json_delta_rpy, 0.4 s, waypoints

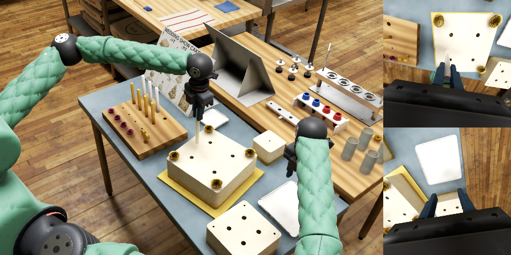R 701 -587 232, 1 0 -100, -35 -94 -1, 49. L 739 -183 283, 0 0 -100, -35 -94 0, 14. Base. Camera -151 -743 1151, 63 41 -66, 56 -83 1

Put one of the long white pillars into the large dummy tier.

{"right": {"position": {"x": -0.4, "y": -0.1, "z": 0.0}, "rotation": {"roll": 0.1, "pitch": 0.0, "yaw": 0.0}}, "left": {"position": {"x": -60.1, "y": -111.0, "z": 9.9}, "rotation": {"roll": -0.3, "pitch": -0.1, "yaw": -0.1}, "grip": 0.00}}
